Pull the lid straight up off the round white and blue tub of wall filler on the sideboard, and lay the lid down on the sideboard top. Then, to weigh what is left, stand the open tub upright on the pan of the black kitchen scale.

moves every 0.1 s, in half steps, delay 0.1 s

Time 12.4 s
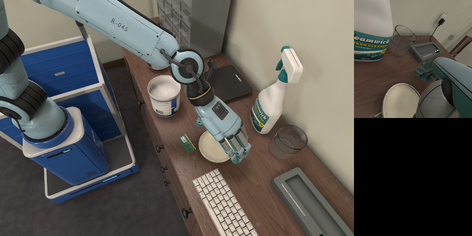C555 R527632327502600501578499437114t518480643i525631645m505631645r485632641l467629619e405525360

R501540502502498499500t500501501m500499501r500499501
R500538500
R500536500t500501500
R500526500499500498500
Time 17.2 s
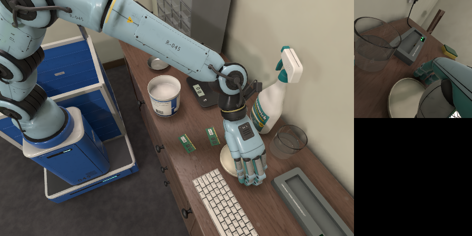C555 R543641315502600499543498410114t518479642i526630645m505634645r485629642l468618625e427540357

Rl499511493
R493484500502502496500t500499499i499502499m500500499r500503498l501507496
R482456498503504491500m500501499
R467422498505506482500t500498499l500504497
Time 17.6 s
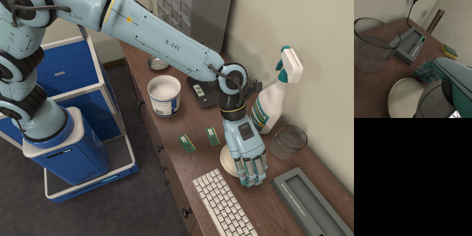C555 R543639315504600500542499409114t518480643i525632644m505632645r485633640l468627620e425538358

R456392495507508474500l499504497
R442378500509510470500l499503498
R430374506510512467500
R416388522510514465500t500497498i500503498m500503498r501503498l500503497
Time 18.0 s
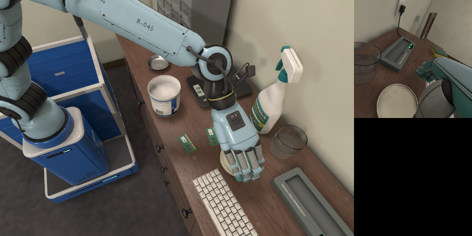C555 R535621315520598504537496407114t518479642i525632644m505633645r485633640l467631617e409528359

R401408539509514463500t500493495i500507495m500507495r501507496l500506495
R390438558510514465500t503493495
R383464573511512466500t500496497
R379486582511512469500
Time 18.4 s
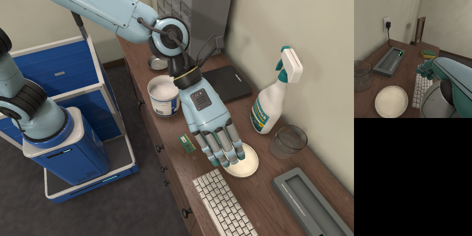C555 R520608323540591506529494404114t520472638i525639639m505639640r485640636l467637612e385518364

R377498586511512469500e361470532
R376504589509512470500
R378506588509510470500
R378506588509510470500
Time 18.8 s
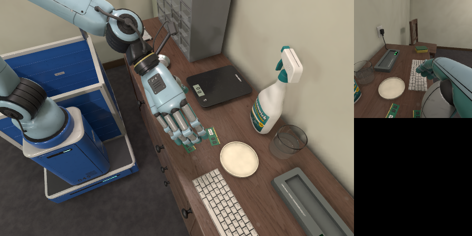C555 R501608337556582507521494402114t518472638i525639639m505640640r485640636l467637612e362514369

R379508589509510470500
R389506583508510473500
R406506569509508477500
R424504555507506481500
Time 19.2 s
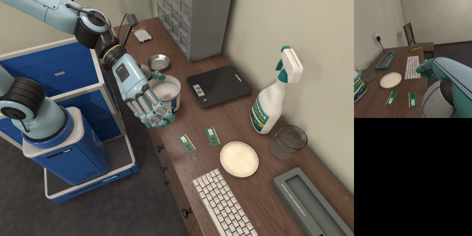C555 R483608350569572507514496401114t518472638i525639639m505640640r486640636l467637612e342516370

R434504548506506484500
R440502544505504485500e431534479
R445504541506504487500e429554472
R449502539504504488500e427570469
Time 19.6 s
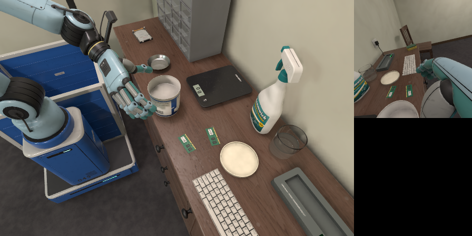C555 R473608358576565506511497401114t518472638i525639639m505640640r486640636l467637612e331520366

R450504537505504489500e431576464
R452502536504504488500e435578459
R454504535505504489500e440580456
R457504533503502491500e450578456
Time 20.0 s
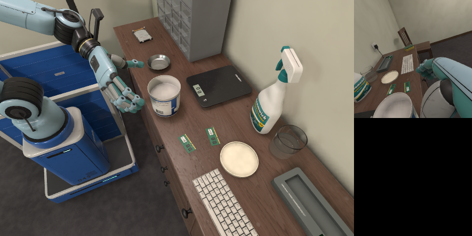C555 R465608363580559505508499400114t518472638i525639639m505640640r486640636l467637612e320533360

R470502524503502493500e465556468
R484502513
hold
hold
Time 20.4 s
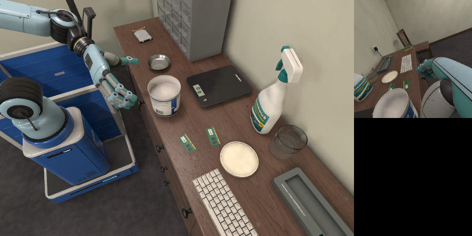C555 R462609366582557505507499400114t518472638i525639639m505640640r486640636l467637612e316540356

hold
R503502501500498500500
R518516498500494500500
R536532496500488500500e517512525
R557550496501484502500e531522537
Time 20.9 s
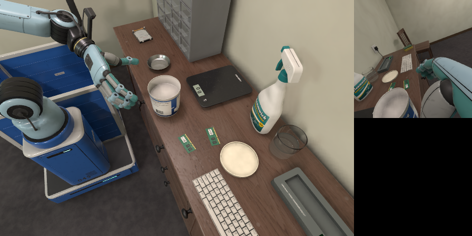C555 R463610366582557507508500400114t518472638i525639639m505640640r486640636l467637612e317540358

R569556495501482502500t500502501i500498501m500498501r500497502l500499501e540534538
R568554498500486500500t500505504i500495504m500495504r500494504l500496504e546538534
R560548501e547538524
R553540504i500496503m500496503l500496503e545536518
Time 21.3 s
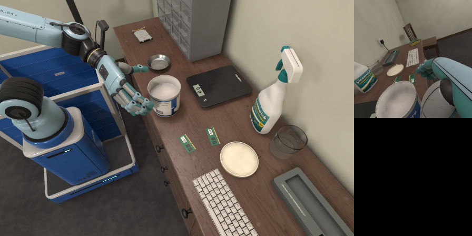C555 R473618366581558514517500401114t518475640i525636641m505637642r486636638l467634614e324545363

R547534505500498500500t500502500i500497501m500499500e542534513
R533524507t500507501i500494502m500497500
Rt500499499i501500500m500499500
Rt500501500i500499500
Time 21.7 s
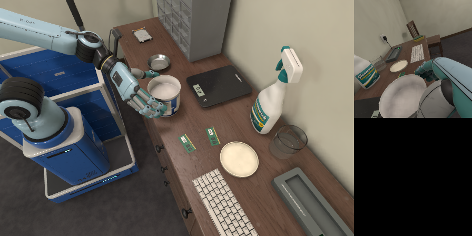C555 R480624367580558515518500402114t518481642i525631644m505633643r486634640l467629619e330549365

Rt500506502i500497501m500498501r500494503l499498502
Rt500501502i500498502m500499502r500496502l499492505
Rt500502503i500496504m500495504r500494504l500490506
Rt500503504i500494504m500493505r500493503l500490506
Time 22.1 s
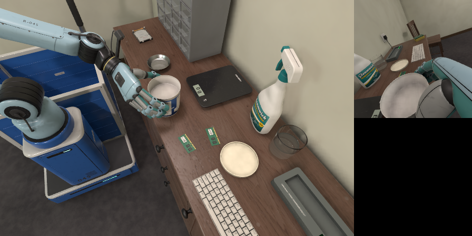C555 R481624367580558515518500402114t518482644i525630645m505632645r486630642l467624622e330550365

Rt500509504i500490504m500490504r499490502
Rt500511503i500489502m500489502r499489501l500494503
Rt500511502i500495501m500489500r500490500l500495502
R500500500t500508501i500504499m500489500r500490500l500495502
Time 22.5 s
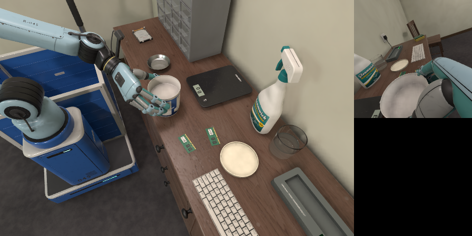C555 R481624367580557515518500402110t518492648i525619649m505620649r485618645l467613627e330550365

Rt500506500m500489500r500489500
Rt500501500i500498500m499500500r500499500l500503499
Rt500514502i500488503m500498500
Rt500527502i500482503m500494500
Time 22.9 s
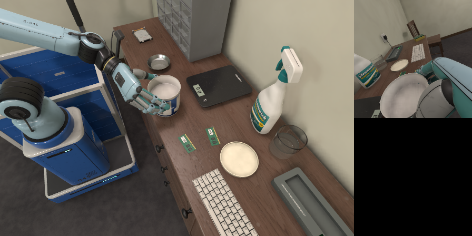C555 R481624367580557515518500402105t518495648i525621649m504614649r485610645l467612628e330550365

R500496500t501536501i500483503m501490500r500501500
R500476500e489504498
R500454500t501535500i500485502m500489500r500499500l500499500e478508495
R500434500t502534500e471510493
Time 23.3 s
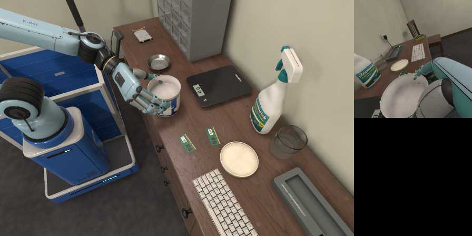C555 R481623367580558515518500402100t515498649i525617650m505615649r485612644l467613627e329550365

R498430501t507533500e471510493
R497446499e478508495
R497466499
hold
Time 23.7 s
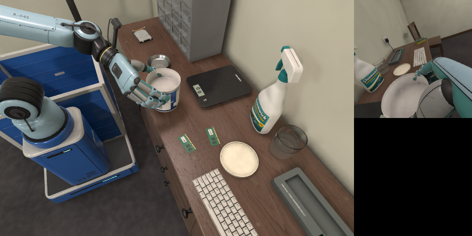C555 R481614367580558515518500402099t516499649i524617649m504615649r485611644l467612627e326552364

hold
hold
hold
R522496512t506533500i499485502
R549496523
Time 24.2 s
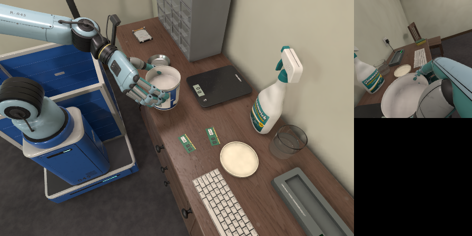C555 R481613367580558515518500402099t516499649i524617649m504615649r485611644l467612627e326552364

R579498536501498497500
R597498546
R609496553501498497500
R615496554
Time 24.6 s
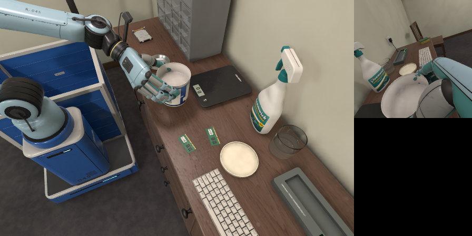C555 R493613373580557516519500402099t517499649i523617649m504615649r485611644l467612627e341550367

R616494555500498500500
R616496555
R616496555501496497500
R617496554
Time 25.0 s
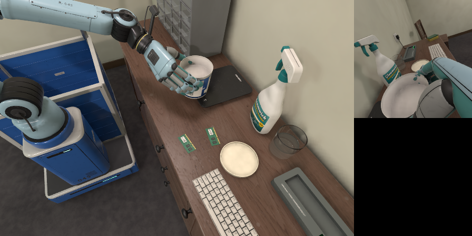C555 R512613382580558516520500402099t517499649i523617649m504615649r485611644l467612627e361550373

R615498554
R608502551
R584518540
R556528527
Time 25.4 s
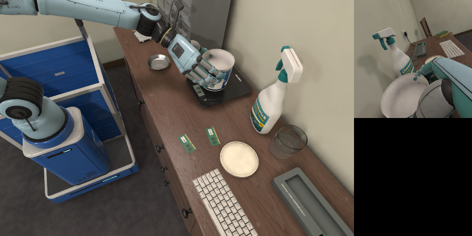C555 R530614390580558517521500402099t517499649i523617649m504615649r485611644l467612627e378553379

R529530515499498498500
R512526507
R504514502
hold
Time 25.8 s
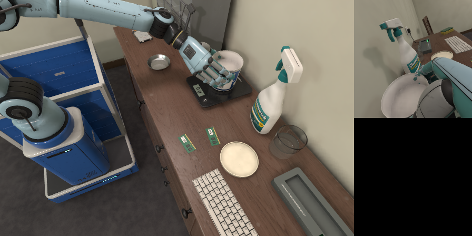C555 R536619393580557517521500402099t517499649i523617649m504615649r485611644l467612627e383555380

R498500501502500499500
hold
hold
R500502500t502525501i500489502m501491500
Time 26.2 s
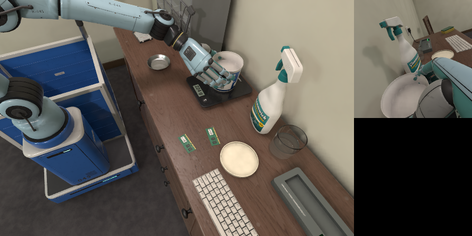C555 R536619393580557518521500402099t518499649i524617649m504615649r485611644l467612627e383556380

Rt501508501i500496501m500497500
Rt500499500i500501500m500501500
Rr500501500l500501500
Rm500501500r500502500l500502500
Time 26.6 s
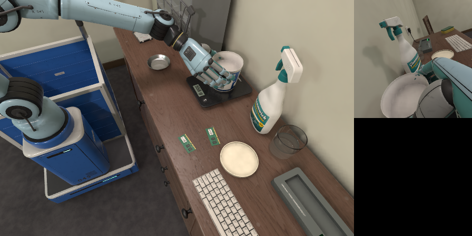C555 R536619393580557518521500402103t518497649i524619649m504616649r485611644l467612627e383556380

Rt500500501i500500501m500501500
Rt500498500m500503500r500504500l500502499
Rt500493499i500505499m500508500r500508500l500505497
Rt501488496i501507496m500511498r500514499l500509496
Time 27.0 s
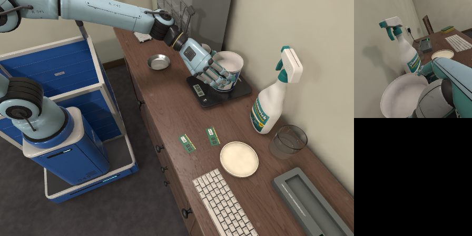C555 R536619393580557518521500402109t518494649i524623649m504618649r485615645l467613627e383556380

Rt501485494i501507496m501512496r500515496l501507497
Rt500490496i501508495r500511496l500509495
Rt499496498i501513492l499511493
Ri501508494
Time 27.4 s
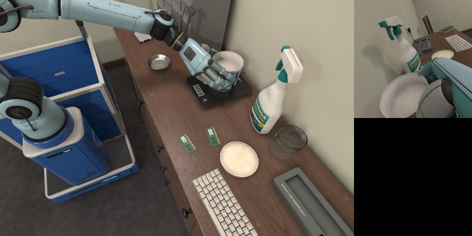C555 R536620393580557518521500402114t518480644i525630646m505631645r485631641l468622623e383556380

Ri500500499
R496496498i500495503
R480484494e481482493
R460468490
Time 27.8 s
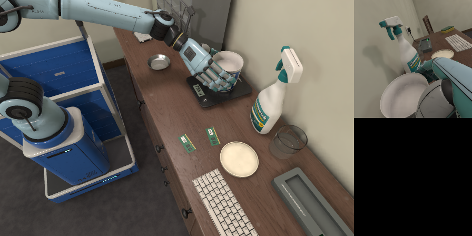C555 R536619393580557518521500402114t517480643i525633643m505632645r485632641l467629618e382555380

R442452488
R431444486
R422434484
R417428483
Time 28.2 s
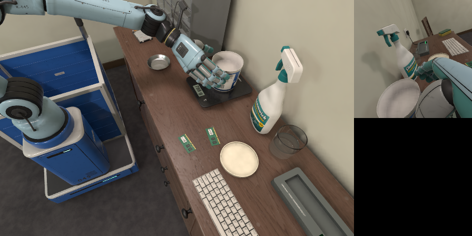C555 R527612391581556518521500402114t517480644i525632644m505632645r485632641l467629618e371550377

R411420482
R411418482
R420426484
R435440485
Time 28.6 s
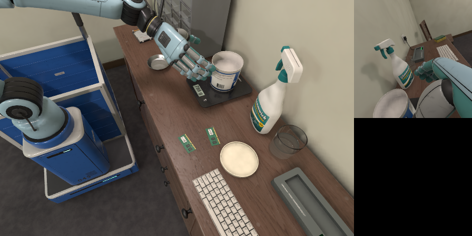C555 R513599388581556518521500402114t517480644i525632644m505632645r485632641l467630618e356545372

R458462491499500503500
hold
hold
hold
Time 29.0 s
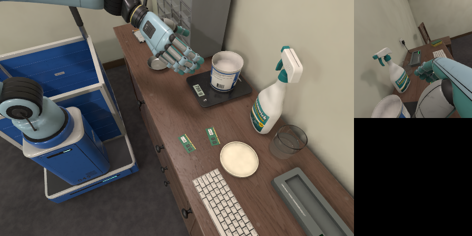C555 R506594386580557518521500402114t517480644i525632644m505632645r485632641l467630618e350544370

hold
R500498500
hold
hold
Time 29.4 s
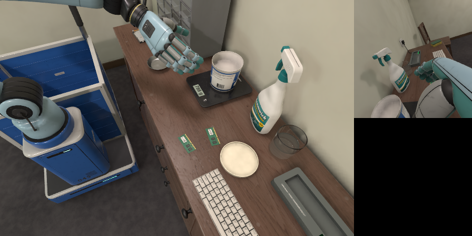C555 R506593386580557518521500402114t517480644i525632644m505632645r485632641l467630618e350544370

R500498500
hold
R500498500
hold
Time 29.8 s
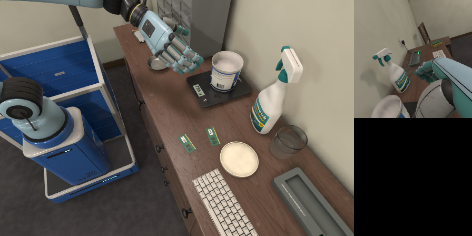C555 R506593386580557518521500402114t517480644i525632644m505632645r485632641l467630618e350544370

hold
hold
hold
hold
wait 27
done
